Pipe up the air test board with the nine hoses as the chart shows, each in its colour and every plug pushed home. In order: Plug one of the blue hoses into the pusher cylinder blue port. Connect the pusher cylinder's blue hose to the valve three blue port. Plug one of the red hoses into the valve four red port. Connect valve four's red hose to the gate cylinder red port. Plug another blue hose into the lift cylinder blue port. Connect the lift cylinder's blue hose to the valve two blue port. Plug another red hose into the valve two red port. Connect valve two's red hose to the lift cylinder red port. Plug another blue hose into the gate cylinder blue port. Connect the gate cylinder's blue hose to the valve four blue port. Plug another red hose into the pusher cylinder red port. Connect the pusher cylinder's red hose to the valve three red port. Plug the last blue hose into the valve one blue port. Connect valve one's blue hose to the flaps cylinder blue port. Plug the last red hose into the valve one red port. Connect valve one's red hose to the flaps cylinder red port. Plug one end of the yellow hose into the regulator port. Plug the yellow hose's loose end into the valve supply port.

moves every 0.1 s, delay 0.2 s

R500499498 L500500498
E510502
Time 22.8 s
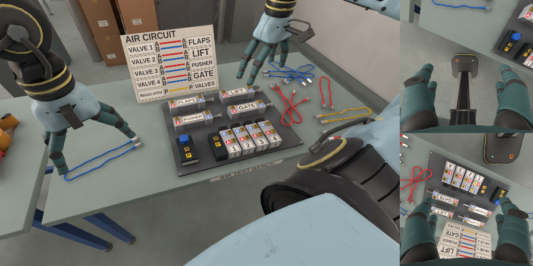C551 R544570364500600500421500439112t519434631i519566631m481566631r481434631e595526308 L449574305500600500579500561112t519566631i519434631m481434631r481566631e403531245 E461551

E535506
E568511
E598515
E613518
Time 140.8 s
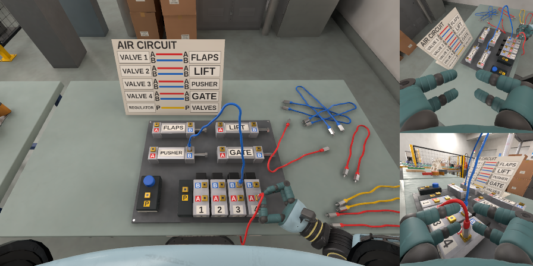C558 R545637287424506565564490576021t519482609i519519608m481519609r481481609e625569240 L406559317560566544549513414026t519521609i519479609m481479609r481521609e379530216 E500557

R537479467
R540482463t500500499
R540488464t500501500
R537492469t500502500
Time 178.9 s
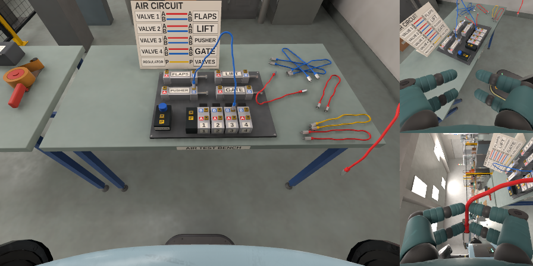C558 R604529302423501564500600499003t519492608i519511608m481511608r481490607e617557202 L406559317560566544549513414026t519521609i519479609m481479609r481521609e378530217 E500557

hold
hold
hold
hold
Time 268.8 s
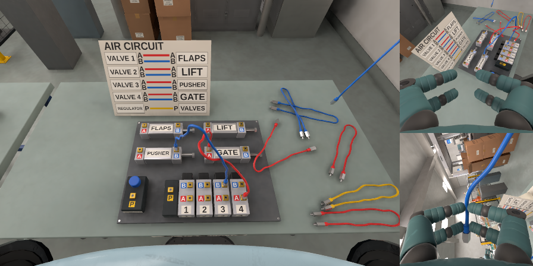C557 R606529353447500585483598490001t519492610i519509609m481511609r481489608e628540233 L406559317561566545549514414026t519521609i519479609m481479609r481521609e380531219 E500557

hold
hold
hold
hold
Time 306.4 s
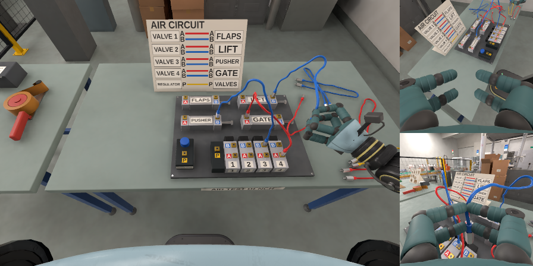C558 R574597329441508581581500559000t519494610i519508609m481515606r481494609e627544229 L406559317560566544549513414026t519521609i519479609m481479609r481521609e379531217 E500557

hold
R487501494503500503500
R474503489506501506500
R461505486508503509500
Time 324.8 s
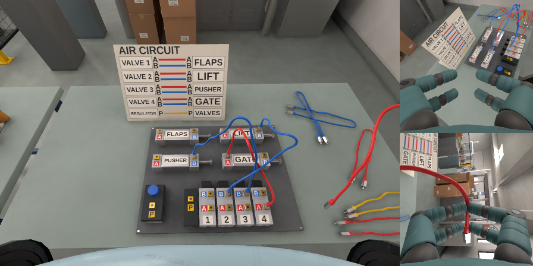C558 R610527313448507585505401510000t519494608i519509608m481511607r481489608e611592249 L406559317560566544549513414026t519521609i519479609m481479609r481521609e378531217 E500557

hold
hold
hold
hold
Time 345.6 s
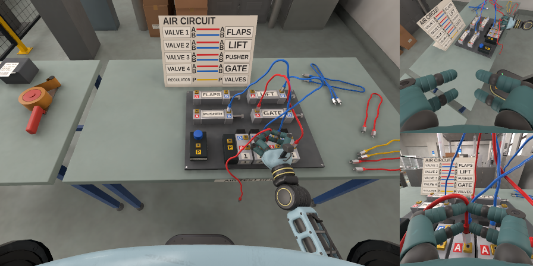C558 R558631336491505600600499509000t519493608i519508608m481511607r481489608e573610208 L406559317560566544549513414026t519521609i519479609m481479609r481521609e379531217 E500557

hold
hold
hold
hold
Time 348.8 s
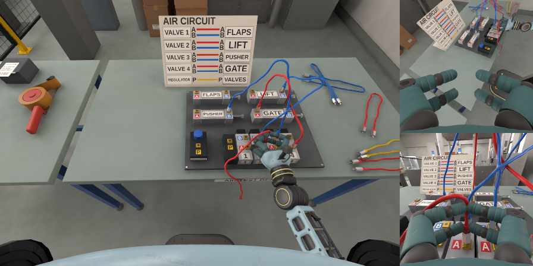C558 R559635337491505599600502509000t519493608i519508608m481511607r481489608e575610210 L406559317560566544549513414026t519521609i519479609m481479609r481521609e379531217 E500557

hold
hold
hold
hold
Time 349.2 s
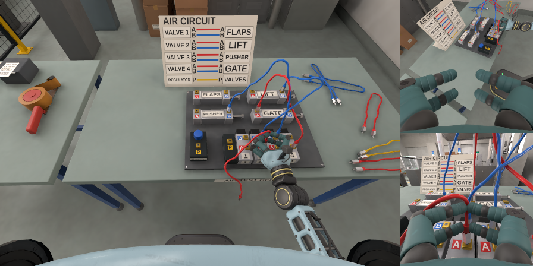C558 R559635337491506599600502509000t519493608i519508608m481511607r481489608e575610210 L406559317560566544549513414026t519521609i519479609m481479609r481521609e379531217 E500557

Rt500511491i500484485m500484487r500516487
R501502499t500511490i500483484m500483486r500517485
R501503498
R501504498t500511490
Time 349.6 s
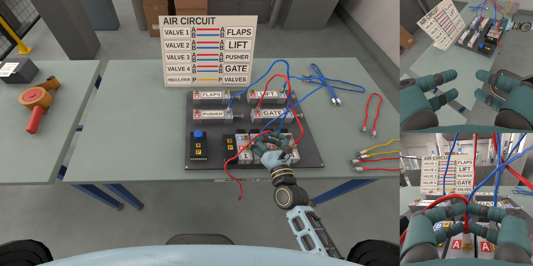C558 R559635337491506599600502509000t519494608i519508608m481510607r481489608e575610210 L406559317560566544549513414026t519521609i519479609m481479609r481521609e379531217 E500557

R501505498
R501506498500500500500i500483484
R501508498
R501509498
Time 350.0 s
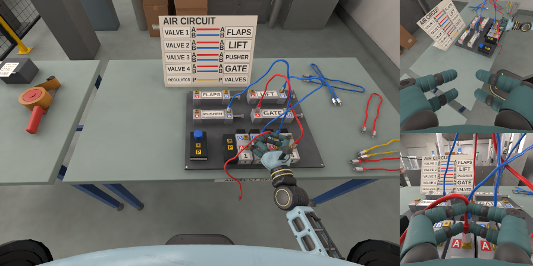C558 R559636337491505599600502509000t519494608i519508608m481510607r481489608e575610210 L406559317560566544549513414026t519521609i519479609m481479609r481521609e379531217 E500557

R501510499
R501511499
R502511500
hold
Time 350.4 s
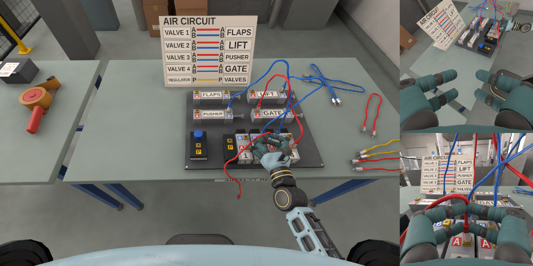C557 R559637337491505600600501509000t519494608i519508608m481510607r481489608e576610211 L406559317560566545549513414026t519521609i519479609m481479609r481521609e379531217 E500557

hold
hold
hold
hold
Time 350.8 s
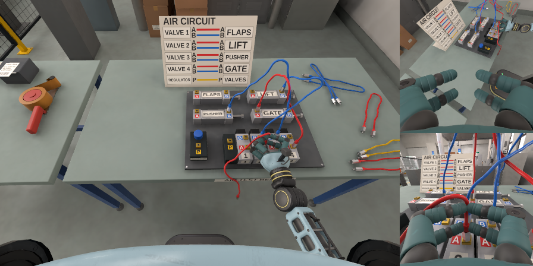C557 R559638337491505599600502509000t519494608i519508608m481510607r481489608e576610211 L406559317560566545549513414026t519521609i519479609m481479609r481521609e379531217 E500557

hold
hold
hold
hold
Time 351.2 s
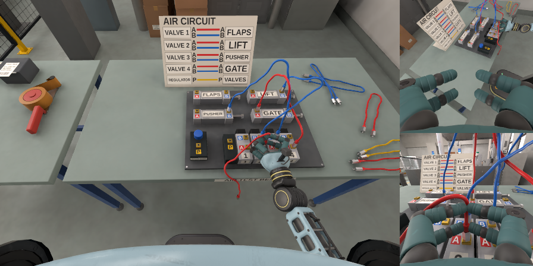C557 R559638337491505599600502509000t519494608i519508608m481510607r481489608e577610211 L406559317560566545549513414026t519521609i519479609m481479609r481521609e379531217 E500557

hold
R500507500e508499503
Re516497506
Re523496509
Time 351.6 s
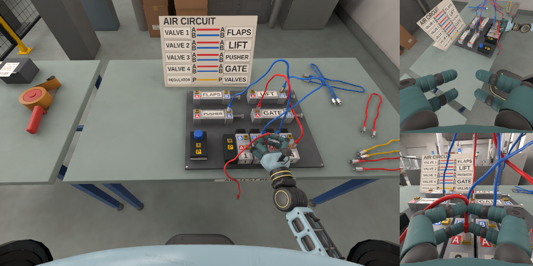C557 R559638337491505599600502509000t519494608i519508608m481510607r481489608e577610211 L406559317560566545549513414026t519521609i519479609m481479609r481521609e379531217 E500557

Re527494511
R500506500500500500500e530493513
R501503499t500506494i500488489m500488491r500512490e523494510
R501499499t500495499i500500497m500500498r500501498e513496504
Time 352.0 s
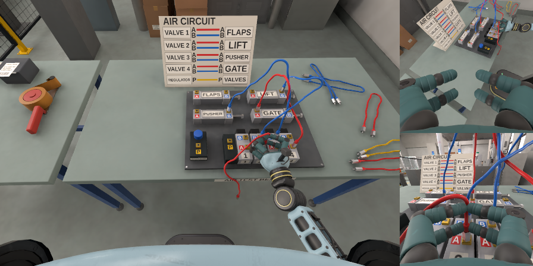C557 R559638337491505600600501509000t519494608i519508608m481510607r481489608e582609213 L406559317560566545549513414026t519521609i519479609m481479609r481521609e379531217 E500557

R501498499t500487501i500511500m500509501r500491501
Rt500486502i500514501m500511502r500490501 L503501500
Rt500488502m500511502r500489501 L514511498497503498500
R501499498t500492501i500506501m500505501r500495501 L527524495494505497500
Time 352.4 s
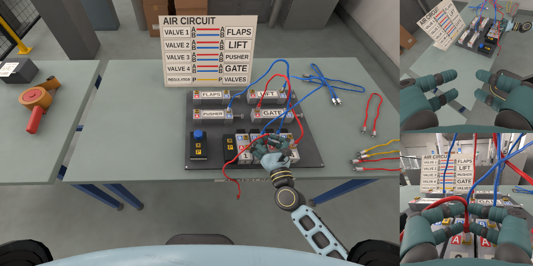C558 R559637336491506599600501508006t519488607i519510607m481513608r481487608e587607214 L406559317560566544549513414026t519521609i519479609m481479609r481521609e379531217 E500557

R501497488t500495500r500499500 L542538492491508495500
R503494474499500501500 L552547489489510493500
R508489461492498503500t500499500 L557552487488511492500
R513482455485496507500t500501500 L558553486488511492500
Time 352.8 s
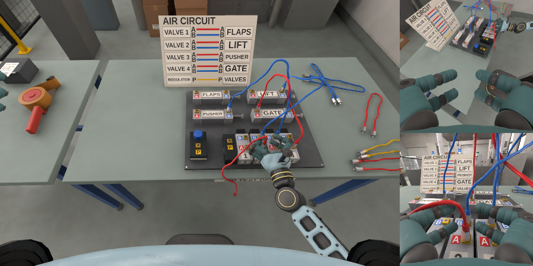C558 R559637335491505600600501509030t519476609i519521609m481522609r481478609e588607213 L413566316564567537545507411026t519521609i519479609m481479609r481521609e378531219 E500557

R523473456481491508500 L557553484489509492500
R534466458481488508500t500503499e460476449 L555552483491508493500
R547464462485485506500t500503498e498470468 L554553483492506494500
R554466472490485505500t500502499i500499500e526471486 L557554485492505494500
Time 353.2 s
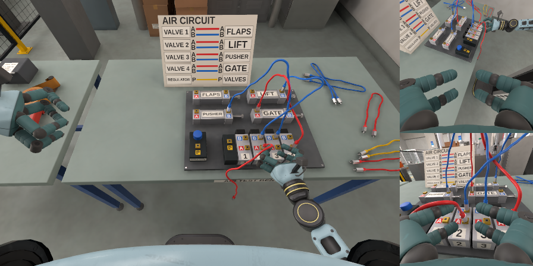C558 R562633321486519597599510512031t519475611i519522609m481522609r481479609e581599195 L433584311574564519533490406026t519521609i519479609m481479609r481521609e374535226 E500557

R558460483497484504500t500502499e522485497 L560556488494503495500
R557454489503485503500e512499505 L560557489496501496500
R554448493507485501500t500501500e512507513 L557556487500499497500
R551445496510486500500e521507520 L556554485503497497500
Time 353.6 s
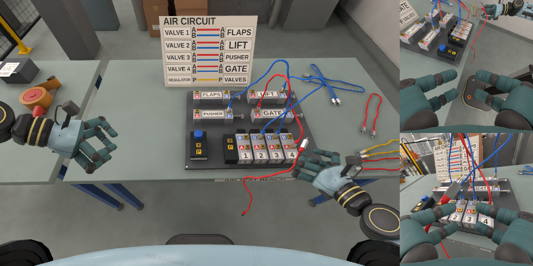C557 R579621311468531589594519527027t519478609i519521609m481522609r481479609e584590188 L453603306580560508525479406026t519521609i519479609m481479609r481521609e373545240 E500557

R549442501511487500500t500500501 L558551483507495495500
R547441506511487501500 L561548483509493493500
R540443509510488501500 L558540483511492490500
R532447510509490501500 L552533484512492488500
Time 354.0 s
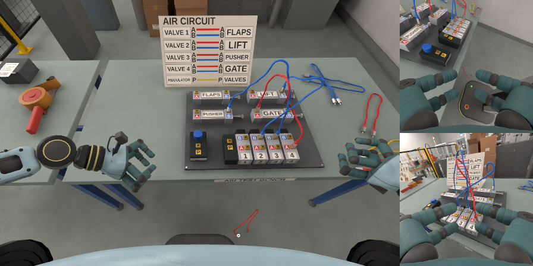C558 R597603309453524585588516545026t519479609i519521609m481522609r481479609e590592193 L472623301582556510526479406026t519521609i519479609m481479609r481521609e374560250 E500557

R526451510508491500500 L546529485512493487500e524558490
R519457508507492500500 L539525487512494487500e530566463
R513463507506493500500 L532521490510495488500e536566441
R510468505505494500500 L525519492509495489500e543558433
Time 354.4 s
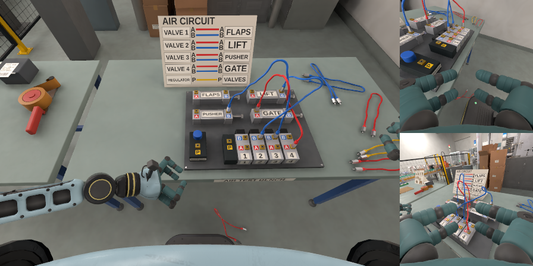C558 R608584311441515579581511558026t519479609i519521609m481522609r481479609e602591204 L491635296588542523531487406026t519521609i519479609m481479609r481521609e380579254 E500557

R508470505504495500500 L522519493509495489500e549548435
R508467506504494500500 L524519492510496488500e558541439
R509455509505492500500 L532521489512498484500e574538444
R510442512506490500500 L537521487514499481500e581532456
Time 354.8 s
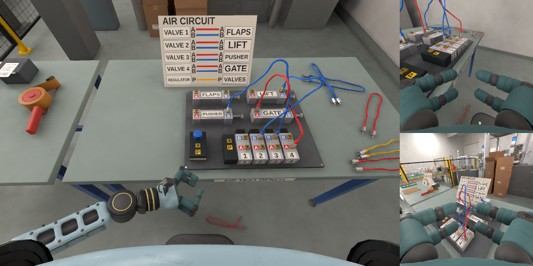C558 R613572314435511575576508565026t519479609i519521609m481522609r481479609e609588211 L503641293592526531534492406026t519521609i519479609m481479609r481521609e394600234 E500557

R509437512506490499500 L528515489511499485500e560519474
R506443510505491499500 Le531508489
R501462506504494499500
hold
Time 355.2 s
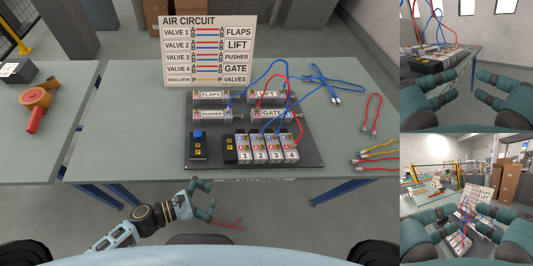C558 R616555317427507568568503573026t519479609i519521609m481522609r481479609e617580221 L514647289594502534534499406026t519521609i519479609m481479609r481521609e418611219 E500557

R497493500
R499498499
hold
hold
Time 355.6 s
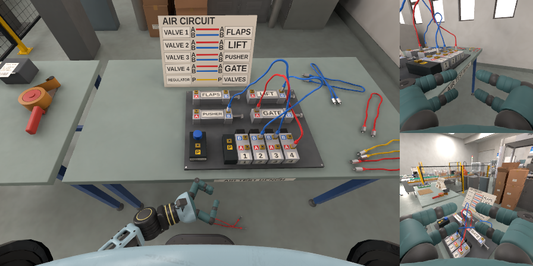C558 R616545319423505564564500577026t519479609i519521609m481522609r481479609e621575226 L515648288594500535535500406026t519521609i519479609m481479609r481521609e421611217 E500557

hold
hold
R497499499
R496499499 L499500500
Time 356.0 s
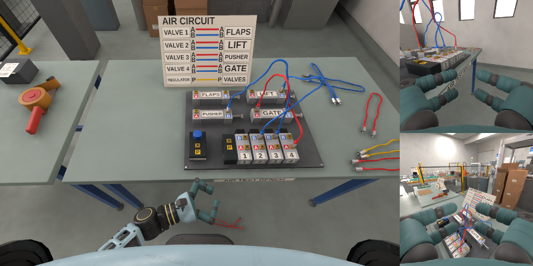C558 R616545319423505564564500577026t519479609i519521609m481522609r481479609e621575226 L515648289594500535535500406026t519521609i519479609m481479609r481521609e420611217 E500557

hold
hold
hold
R498515491498499496500 L483491499500500498500
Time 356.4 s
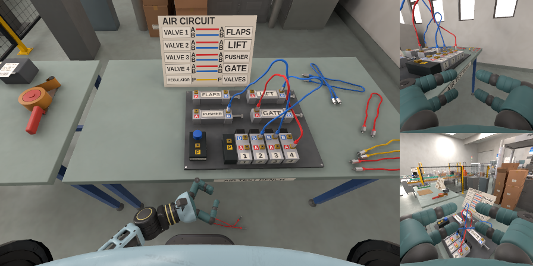C558 R616545319423505564564500577026t519479609i519521609m481522609r481479609e621575226 L515648289594500535535500406026t519521609i519479609m481479609r481521609e420611218 E500557

R496531481495498491500e494507485 L465483497499499497500
R494549470492497486500e490511477 L447474495499498497500
R492559463489495483500e487511472 L436468494499498497500
R489567460487494482500e485511471 L430464494499498498500
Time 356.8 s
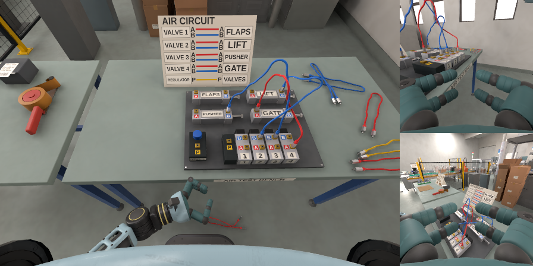C558 R615552315423512563563499577026t519479609i519521609m481522609r481479609e619577224 L507645288594499535535498406026t519521609i519479609m481479609r481521609e417610216 E500557

R487570461485493481500e485508470 L428463494499498499500
R485571464484493481500e485505471 L429463495498497500500
R483571466484492481500e486502473 L429463497498496501500e471453476
R481572468483492481500e487499475 L430463498498495503500e488458468
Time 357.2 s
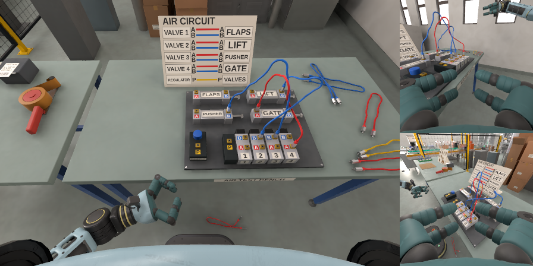C558 R612575303425536555558498581026t519479609i519521609m481522609r481479609e615581214 L484633287593500538538496407026t519521609i519479609m481479609r481521609e402598210 E500557

R478573470483491482500e489497477 L429463498497495504500e507467461
R477573472483491482500e487504483 L429464498497494506500e522477458
R475573475484491483500e487506488 L429464498496492507500e533487461
R473572478485491483500e487509492 L428465499496490509500e539497467
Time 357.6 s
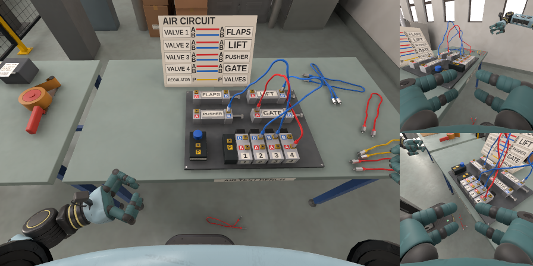C558 R605601292431561539551503586026t519479609i519521609m481522609r481479609e610582205 L460620287590505542543495410026t519521609i519479609m481479609r481521609e395582200 E500557

R472573480486491483500e488511495 L428466500495488510500e540507476
R470573483487491484500e492509498 L428466500495485511500e538517486
R469573486488491484500e497506502 L429466500494484511500e532524496
R467573489490491484500 L433467500494483511500e525527505
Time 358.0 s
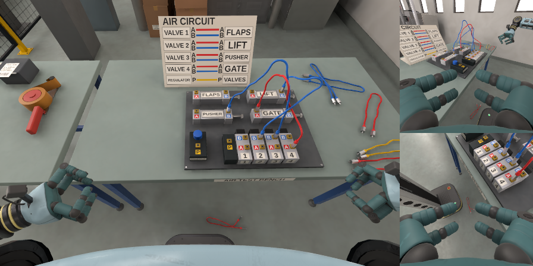C558 R596628284441578519543510590026t519479609i519521609m481522609r481479609e605585201 L435608287584518552553496415026t519521609i519479609m481479609r481521609e406579188 E500557

R467573492492491483500 L441471500495484510500e516526511
R467574495494492483500 L460481500497489507500e509519510
R468574497496493482500 Le504511506
R470575498498493482500
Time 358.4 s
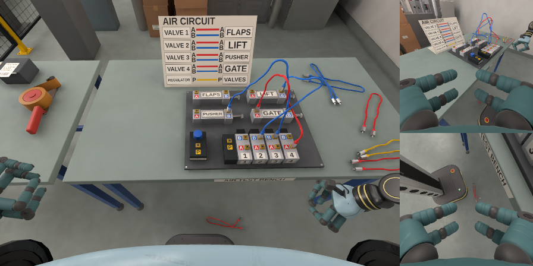C558 R585654280456590503535514593026t519479609i519521609m481522609r481479609e605588203 L413598288569532564568499427026t519521609i519479609m481479609r481521609e415587188 E500557

R473576499499493481500 L498499500500499500500
R475578500501492481500e471536521
R478577501503491480500
R480572501505490481500
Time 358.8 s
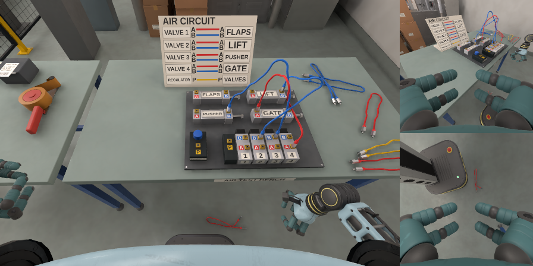C558 R575681279476597496529512595026t519479609i519521609m481522609r481479609e602596211 L410596288567534566570500429026t519521609i519479609m481479609r481521609e415590189 E500557

R483563500506490483500
R489541500505493489500
R495520500503496494500
L501500500
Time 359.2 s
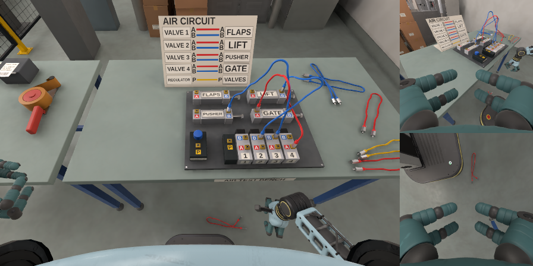C558 R569706279497600498519503598026t519479609i519521609m481522609r481479609e591607219 L410596288567534566571500429026t519521609i519479609m481479609r481521609e416590189 E500557

hold
hold
hold
hold
hold
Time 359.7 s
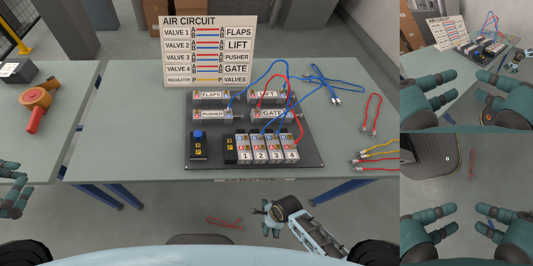C558 R568708279500600500517500599026t519479609i519521609m481522609r481479609e587609220 L410596288567534566570500429026t519521609i519479609m481479609r481521609e416590189 E500557

R502501500 L501500500
L502500501
R502501500
L501500500
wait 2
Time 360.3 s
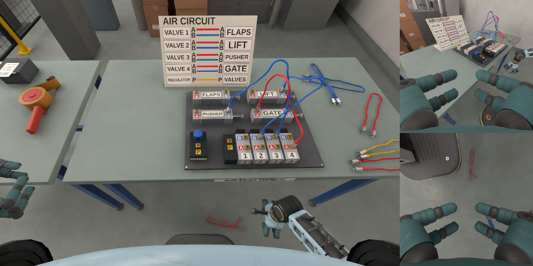C558 R569709279500600500517500599026t519479609i519521609m481522609r481479609e588609220 L410596288567534566571500429026t519521609i519479609m481479609r481521609e416590189 E500557

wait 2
R501502500 L500502500
R501505500e500506500 L500505500e500506500
R500510500e500510499 L501509500e500510500
R500514500e500515499 L501513500e500515500
